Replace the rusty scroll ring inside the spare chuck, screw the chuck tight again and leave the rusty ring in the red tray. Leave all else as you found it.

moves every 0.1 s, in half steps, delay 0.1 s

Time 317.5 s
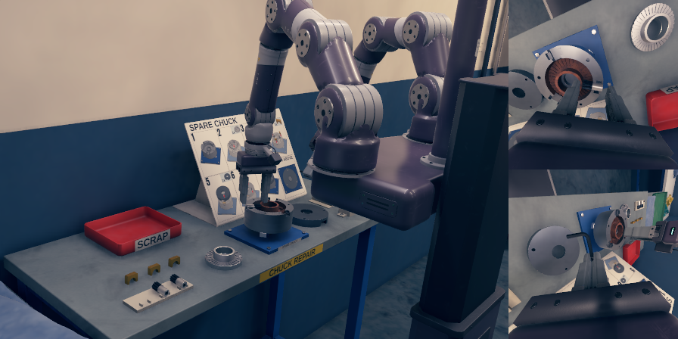C517 R545617618452571448452429448004e586514620 L506626582500600500405500469048e518503559

hold
hold
hold
hold
hold
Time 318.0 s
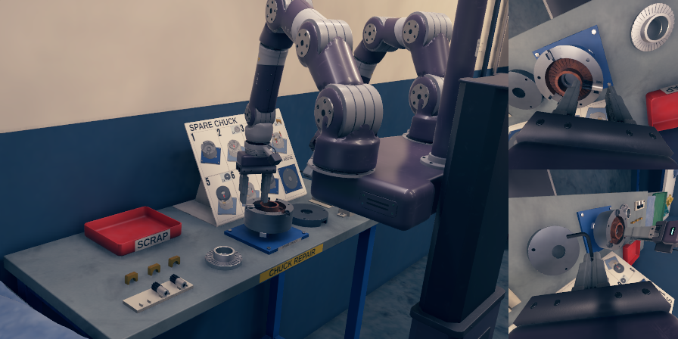C517 R545617618452571448452429448004e586514620 L506626582500600500405500469048e518503559

hold
hold
hold
hold
hold
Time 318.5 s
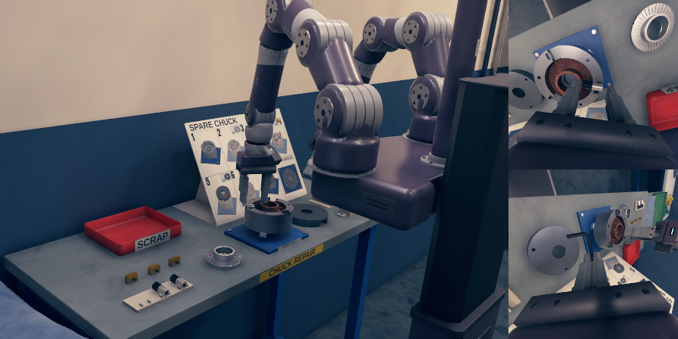C517 R545617618452571448452429448004e586514620 L506626582500600500405500469048e518503559

hold
hold
hold
hold
hold
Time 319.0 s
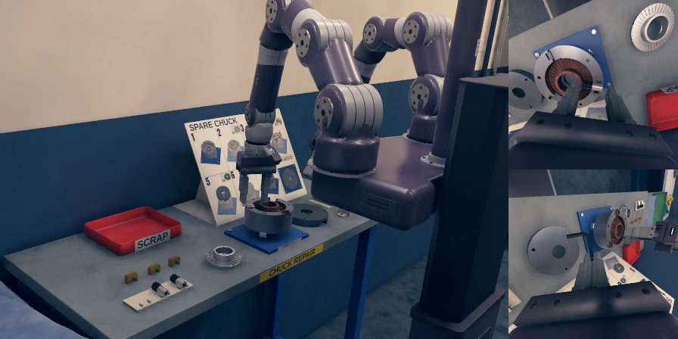C517 R545617618452571448452429448004e586514620 L506626582500600500405500469048e518503559

hold
hold
hold
hold
hold
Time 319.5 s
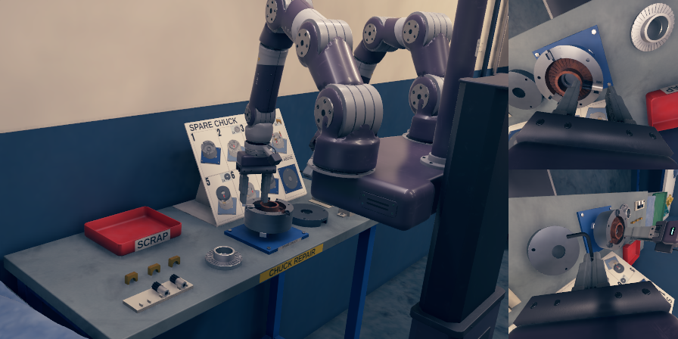C517 R545617618452571448452429448004e586514620 L506626582500600500405500469048e518503559

hold
L501502499
L501506499500500500503
L501508499
L501508499500500500494
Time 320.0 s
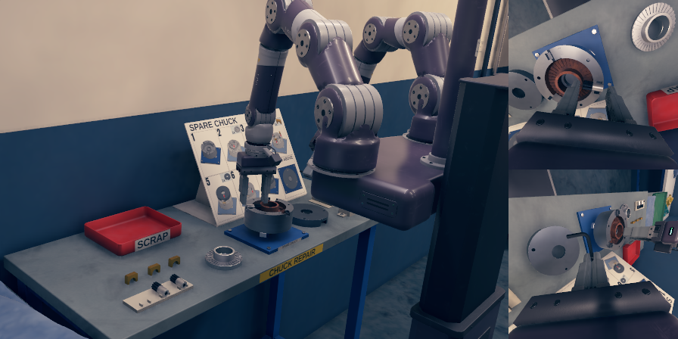C517 R545617618452571448452429448004e586514620 L507626582500600500405500469051e518504559

L499506499
L499504499
L499502499
L500502497
hold
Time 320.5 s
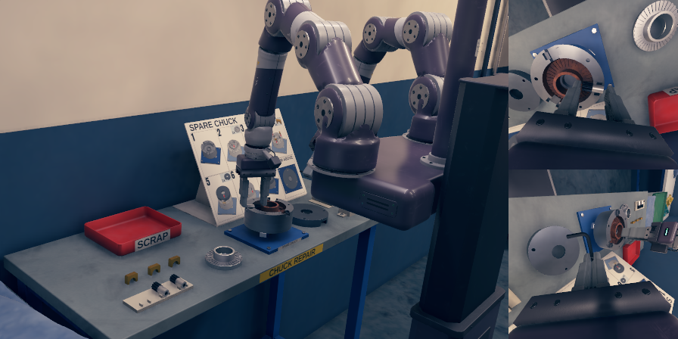C517 R545617618452571448452429448004e586514620 L506628583500600499405500469045e517506560

hold
L500502497500500500503
L500502497500500500503
L501502499500500500496
hold
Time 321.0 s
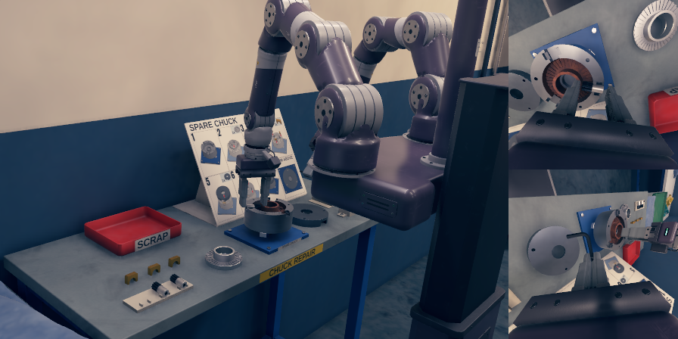C517 R545617618452571448452429448004e586515620 L506628583500600500405500469048e517506560

L500502497
hold
hold
hold
hold
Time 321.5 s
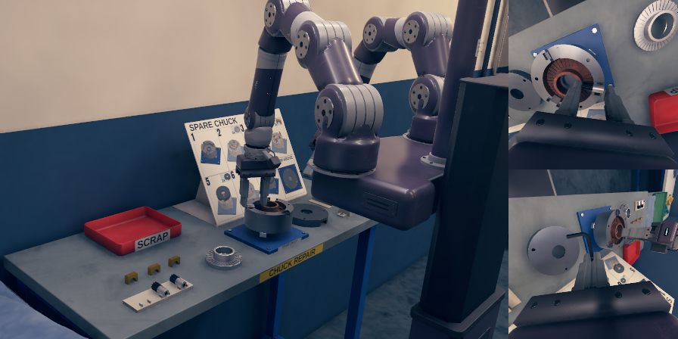C517 R545617618452571448452429448004e586515620 L506628583501600500405500469043e517506560

hold
hold
hold
hold
hold
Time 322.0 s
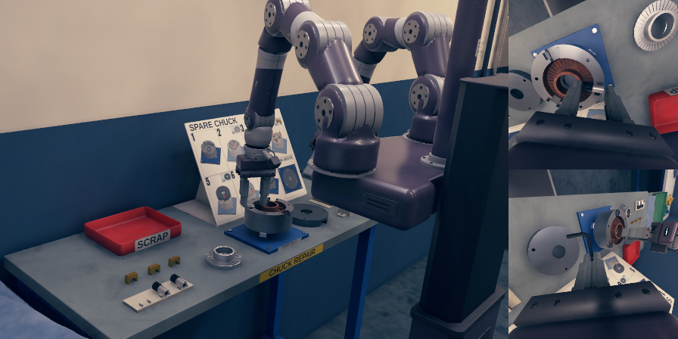C517 R545617618452571448452429448004e586515620 L506628583501600500405500469043e517506560

L500502497500500500495
hold
L500502497500500503495
hold
L500502497500500500495
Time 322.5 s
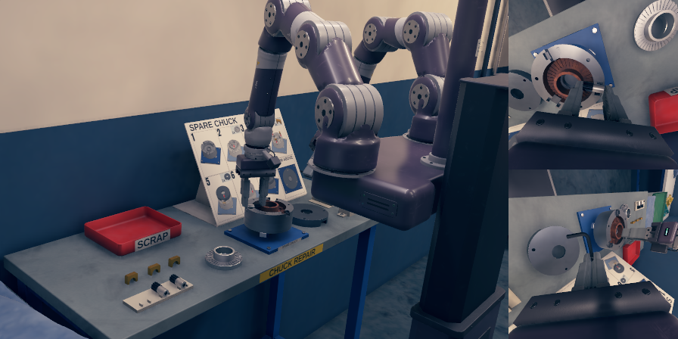C517 R545617618452571448452429448004e586515620 L506628583500600500405500469038e517506560

L500502497500500500504
hold
hold
L502500496
L502498496
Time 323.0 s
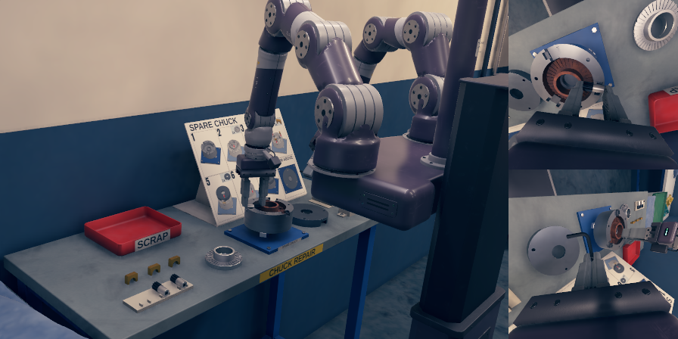C517 R545617618452571448452429448004e586514620 L506628583500600500405500469038e517506560

L502496496
L500494497
L500490497
L497488497
L499486499
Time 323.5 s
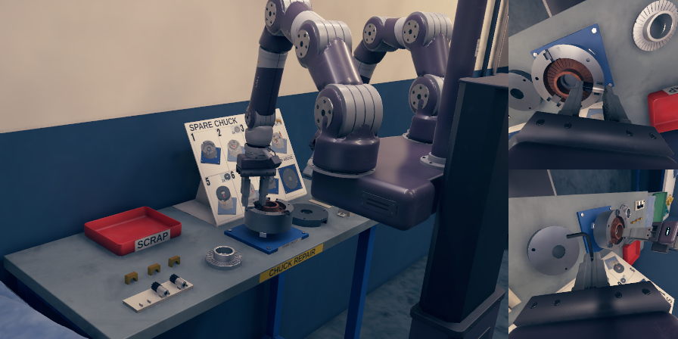C517 R545617618452571448452429448004e586514620 L506627583500600500405500469038e517505559

L499484499
L501482499
L501484499
L500490497
hold
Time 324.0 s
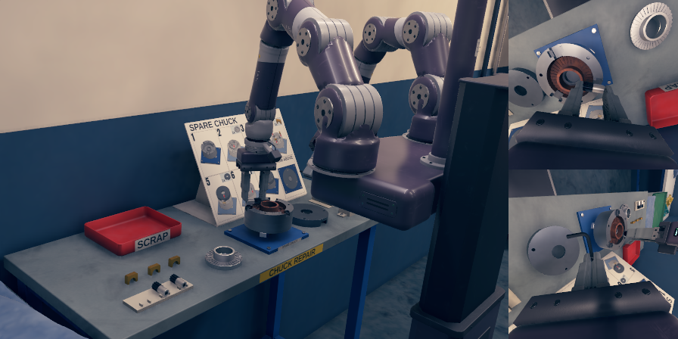C517 R545617618452571448452429448004e586514620 L506624583500600500405500469038e518502558

L500498497
hold
hold
hold
hold
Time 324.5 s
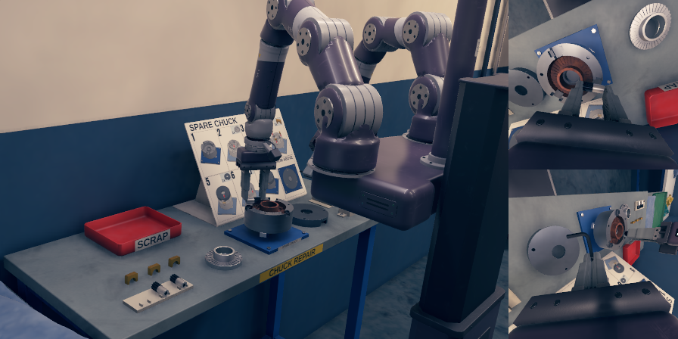C517 R545617618452571448452429448004e586514620 L506623583500600500405500469038e518502558

hold
hold
hold
hold
hold
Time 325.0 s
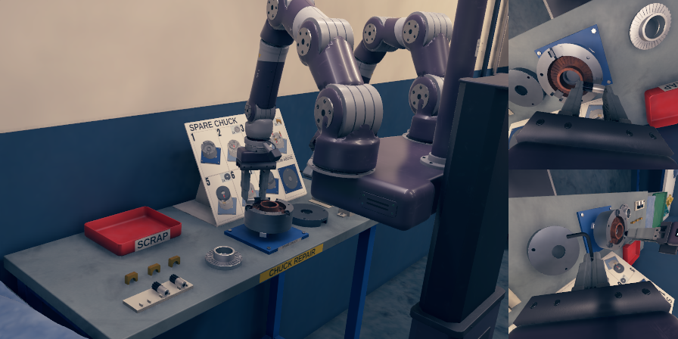C517 R545617618452571448452429448004e586514620 L506623583500600500405500469038e518502558

hold
hold
hold
hold
hold
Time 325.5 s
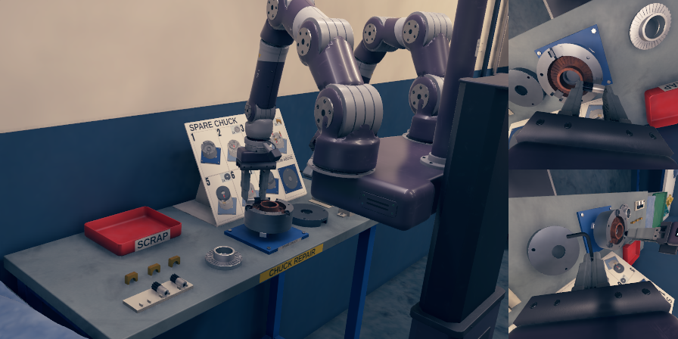C517 R545617618452571448452429448004e586514620 L506623583500600500405500469038e518502558

hold
hold
hold
hold
hold
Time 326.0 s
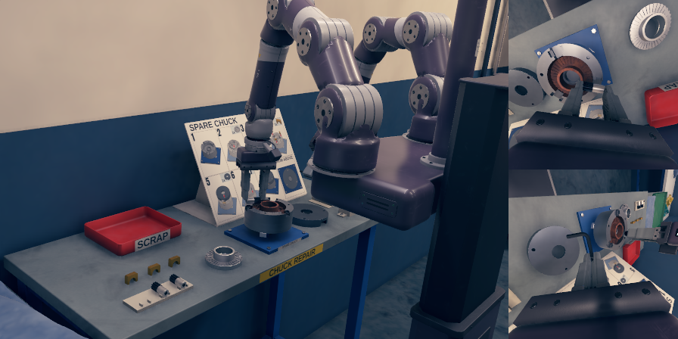C517 R545617618452571448452429448004e586514620 L506623583500600500405500469038e518502558

hold
hold
hold
hold
hold
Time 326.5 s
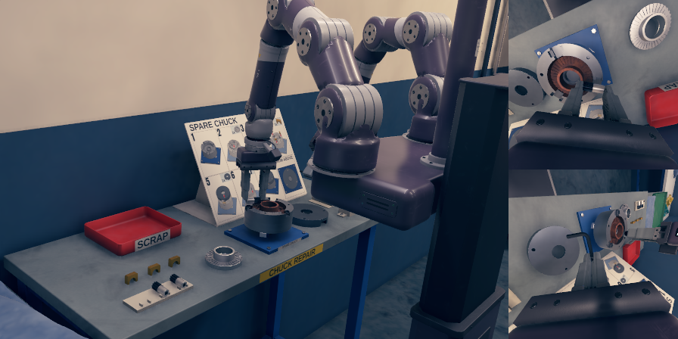C517 R545617618452571448452429448004e586514620 L506623583500600500405500469038e518502558

hold
hold
hold
hold
hold
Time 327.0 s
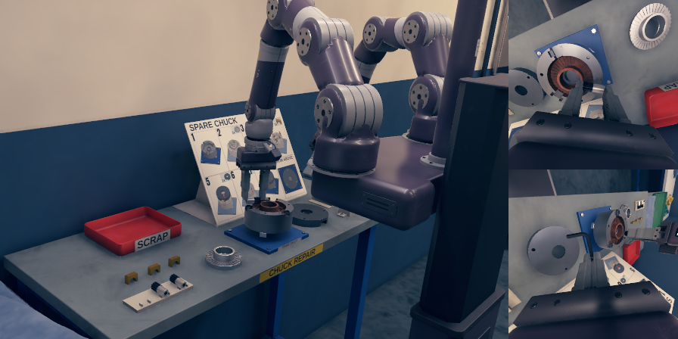C517 R545617618452571448452429448004e586514620 L506623583500600500405500469038e518502558

hold
hold
hold
hold
hold
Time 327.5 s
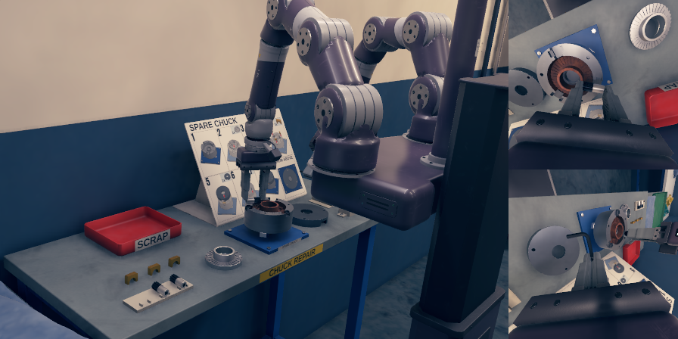C517 R545617618452571448452429448004e586514620 L506623583500600500405500469038e518502558

hold
hold
hold
hold
hold
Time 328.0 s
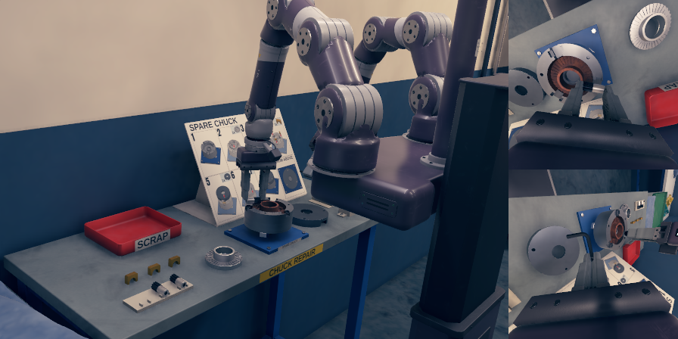C517 R545617618452571448452429448004e586514620 L506623583500600500405500469038e518502558

hold
hold
hold
hold
hold
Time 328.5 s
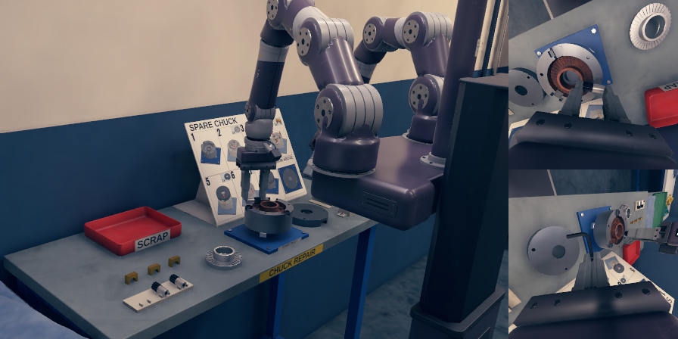C517 R545617618452571448452429448004e586514620 L506623583500600500405500469038e518502558

hold
hold
hold
hold
hold
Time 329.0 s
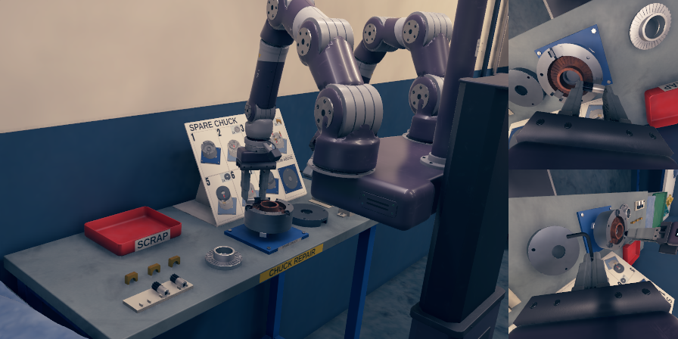C517 R545617618452571448452429448004e586514620 L506623583500600500405500469038e518502558

hold
hold
L497496491500496500500
L492494483500490500500
L484492468500482500500
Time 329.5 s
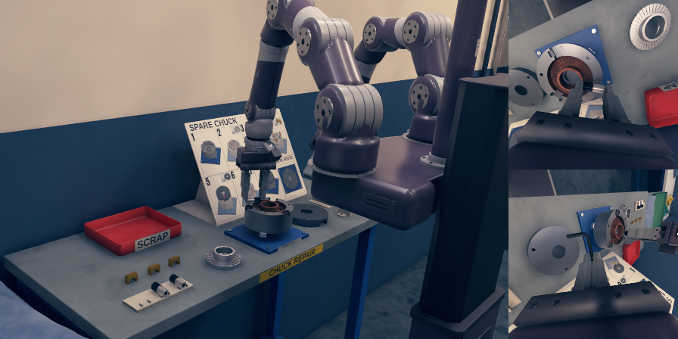C517 R545617618452571448452429448004e586514620 L506623582500600500405500468038e518501557

L476492457500474500500
L472492450500468500500
L470492448500466500500
L472494450500466500500
L473494451500468500500
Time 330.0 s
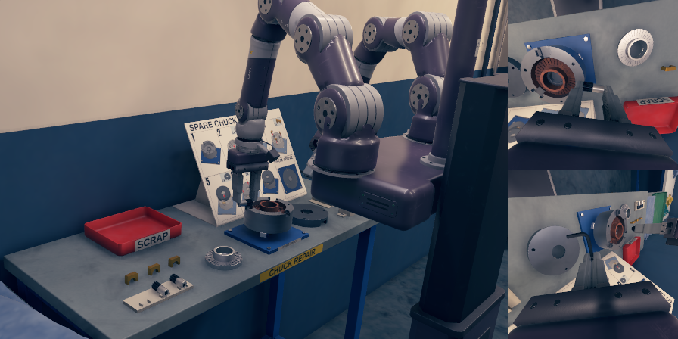C517 R545617618452571448452429448004e586514620 L500621572500600500415500447038e513498552

L474496453499468501500
L477498453499468501500
L476496454500468500500
L474496455500466500500
L473496457500466500500
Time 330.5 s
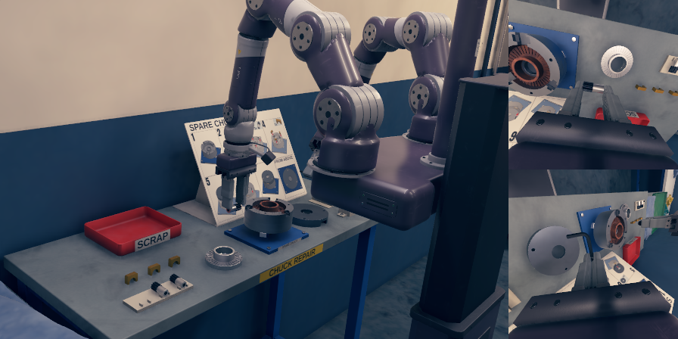C517 R545617618452571448452429448004e586514620 L493621560500600500434500425038e506497545

L474498455499468501500
L474498455499468501500
L474500455500466500500
L473500457500466500500
L474498458499468501500
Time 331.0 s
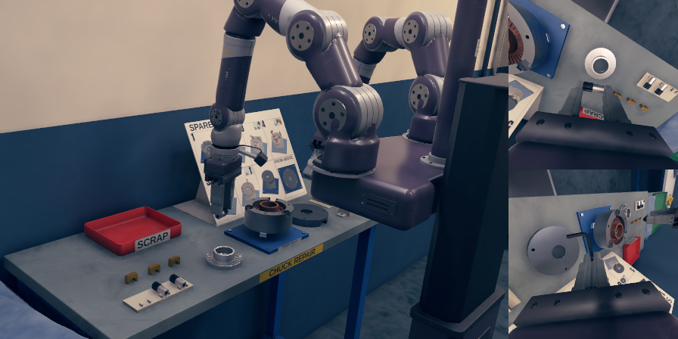C517 R545617618452571448452429448004e586514620 L486621549500600500460500408038e500496537

L474496458499468501500
L476496457500468500500
L477496456500468500500
L477498456500468500500
L476498457499466501500
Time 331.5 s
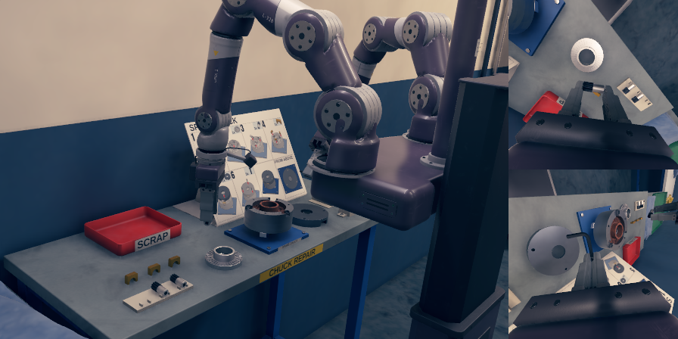C517 R545617617452571448452429448004e586514620 L479620539500600500488500401038e495496529

L474498455499466501500
L474498455500468500500
L476498457500468500500
L476500457500468500500
L477502456499468501500
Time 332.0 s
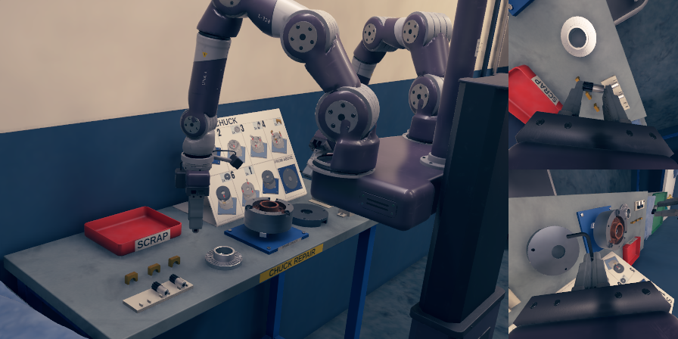C517 R545617617452571448452429448004e586514620 L472620527500600500518500402038e490496520

L474508453499470501500
L472516453499472501500
L470522448500472500500
L468526445500474500500
L466528444499476501500
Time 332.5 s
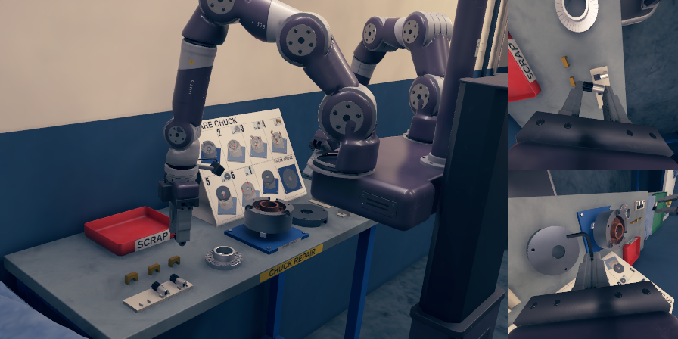C517 R545617617452571448452429448004e586514620 L465624515500600500544500410038e484500511

L466528444499476501500
L469526444499476501500
L469526444499476501500
L470526445499476501500
L472528450499478501500
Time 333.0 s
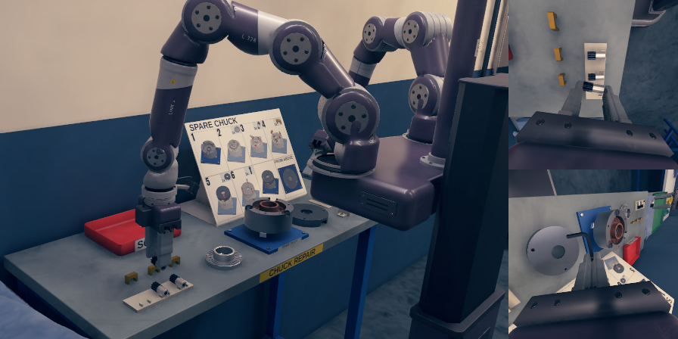C517 R545617617453571448452429448004e586514620 L456632501501600500563500422038e478508500

L478528460500482503500
L484528471501488501500
L492526483500492500500
L496524493
L500518497
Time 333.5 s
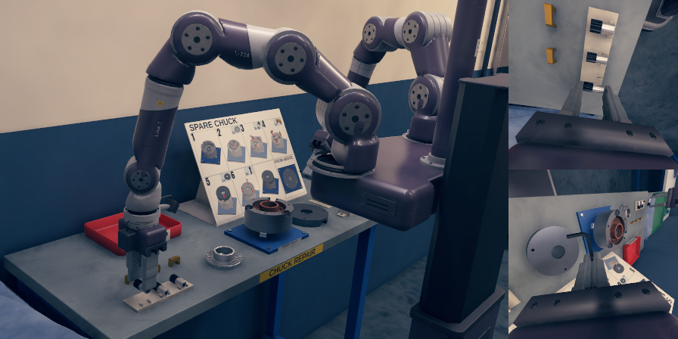C517 R545617617453571448452430448004e586514620 L450639492501600501574500433038e474516493

L503512500
L503506500
L501504501
hold
hold
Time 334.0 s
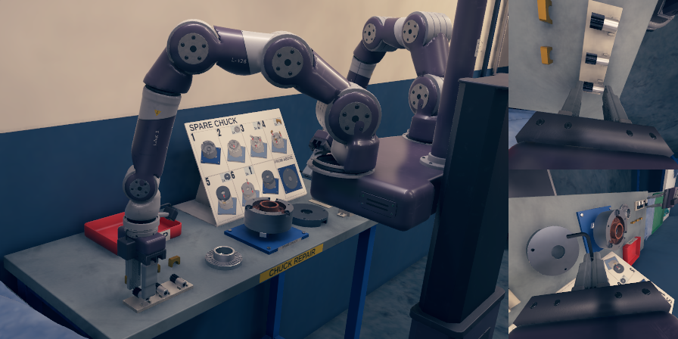C517 R545617617453571448452430448004e586514620 L450643491500600500574500433038e472520493

hold
hold
hold
hold
hold
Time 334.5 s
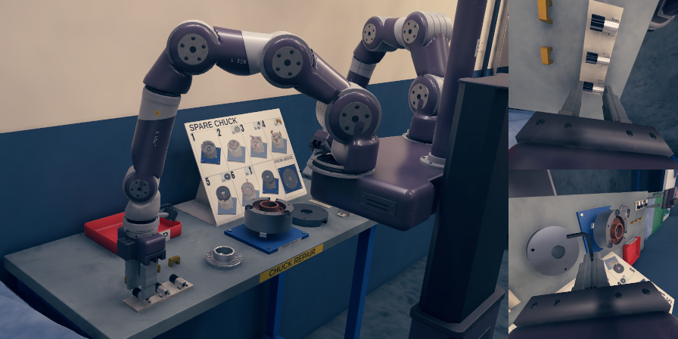C517 R545617617453571448452430448004e586514620 L450643491500600500574500433038e472520493

L504496502
hold
hold
hold
hold
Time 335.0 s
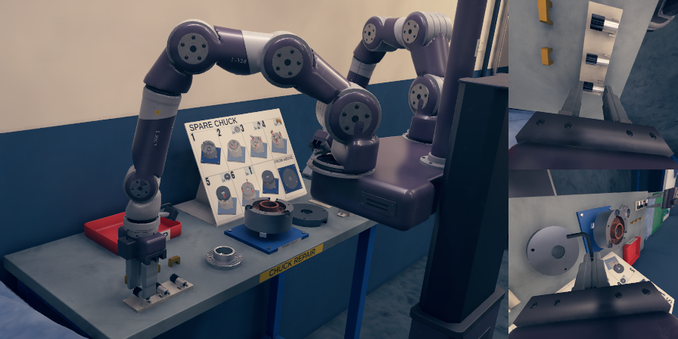C517 R545617617453571448452430448004e586514620 L450643492500600500574500433038e472520493

hold
hold
hold
hold
hold
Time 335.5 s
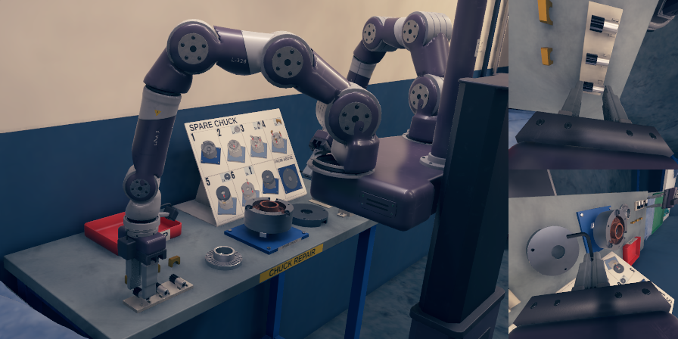C517 R545617617453571448452430448004e586514620 L450643492500600500574500433038e472520493

hold
hold
hold
hold
hold
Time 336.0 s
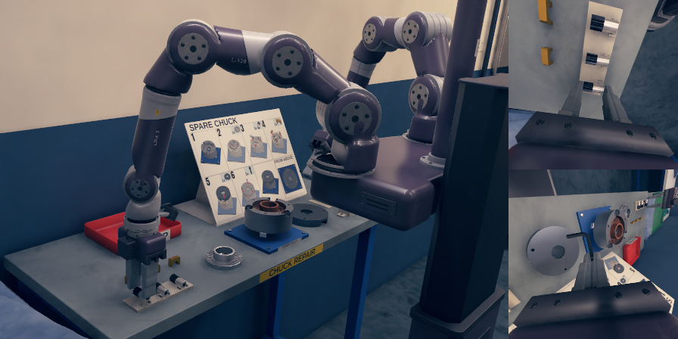C517 R545617617453571448452430448004e586514620 L450643492500600500574500433038e472520493

hold
hold
hold
hold
hold
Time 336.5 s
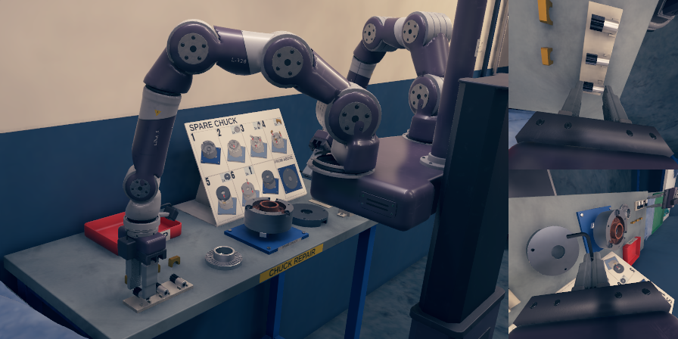C517 R545617617453571448452430448004e586514620 L450643492500600500574500433038e472520493

hold
hold
hold
hold
hold
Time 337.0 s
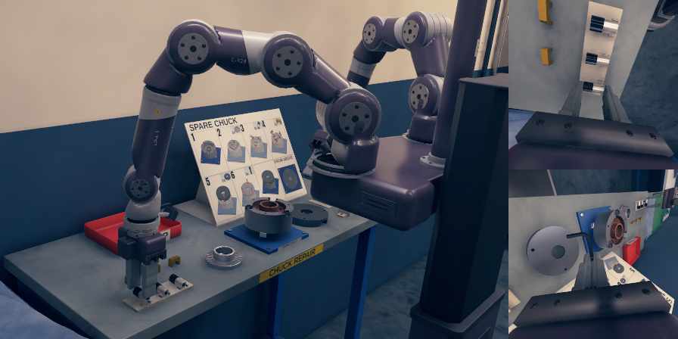C517 R545617617453571448452430448004e586514620 L450643492500600500574500433038e472520493

hold
hold
hold
hold
hold
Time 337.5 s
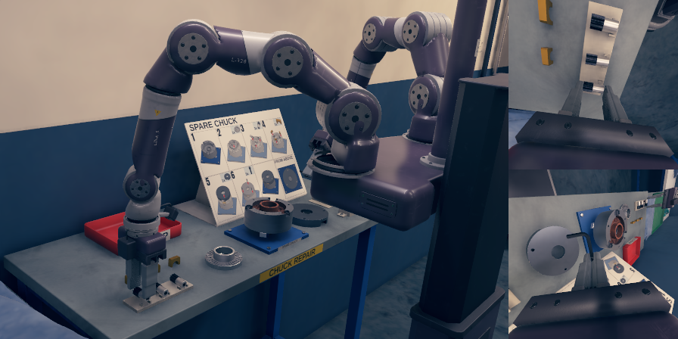C517 R545617617453571448452430448004e586514620 L450643492500600500574500433038e472520493

hold
hold
hold
hold
hold
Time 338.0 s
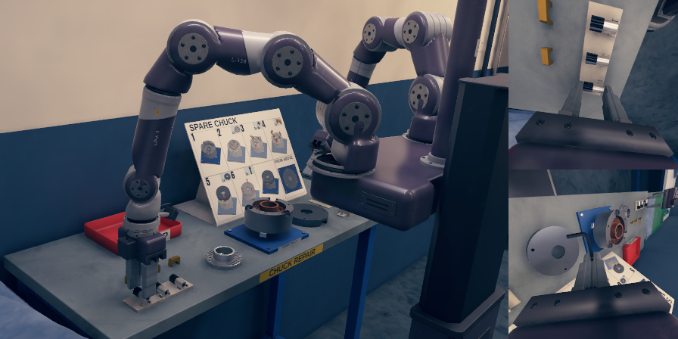C517 R545617617453571448452430448004e586514620 L450643492500600500574500433038e472520493

hold
hold
hold
hold
hold
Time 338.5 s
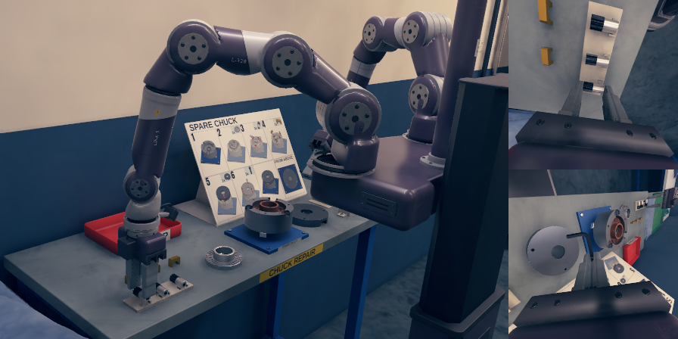C517 R545617617453571448452430448004e586514620 L450643492500600500574500433038e472520493

hold
hold
hold
hold
hold
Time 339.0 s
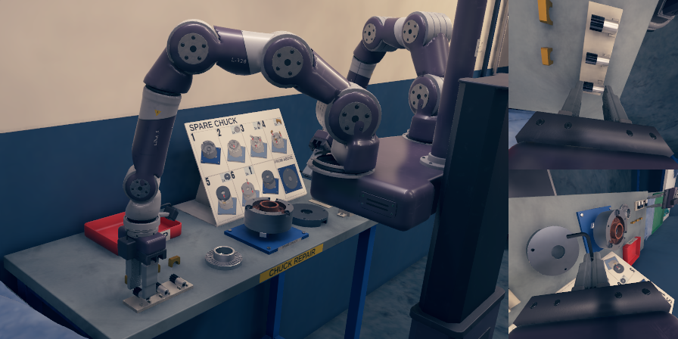C517 R545617617453571448452430448004e586514620 L450643492500600500574500433038e472520493

hold
hold
hold
hold
hold
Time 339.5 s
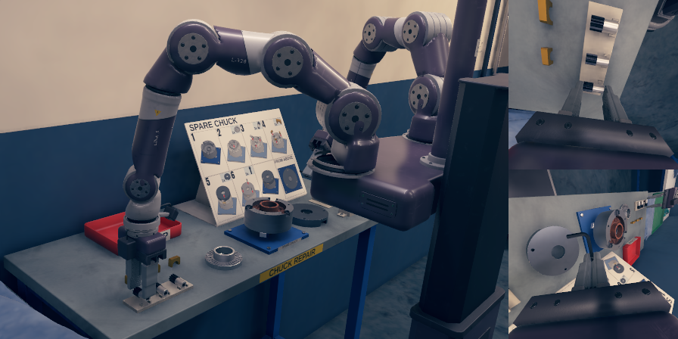C517 R545617617453571448452430448004e586514620 L450643492500600500574500433038e472520493

hold
hold
hold
hold
hold
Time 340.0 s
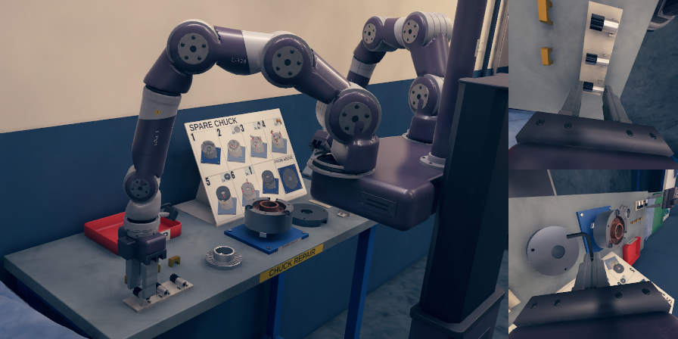C517 R545617617453571448452430448004e586514620 L450643492500600500574500433038e472520493

hold
hold
hold
hold
hold
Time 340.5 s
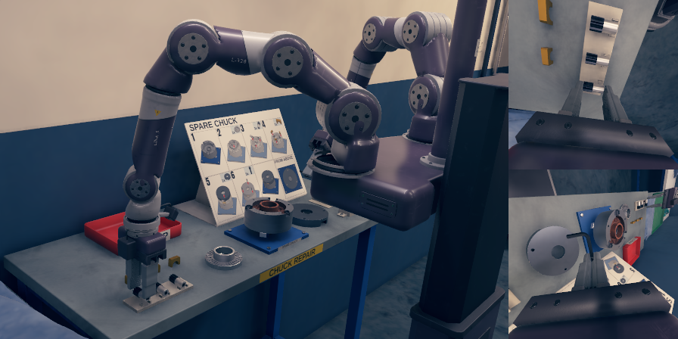C517 R545617617453571448452430448004e586514620 L450643492500600500574500433038e472520493

hold
hold
hold
hold
hold
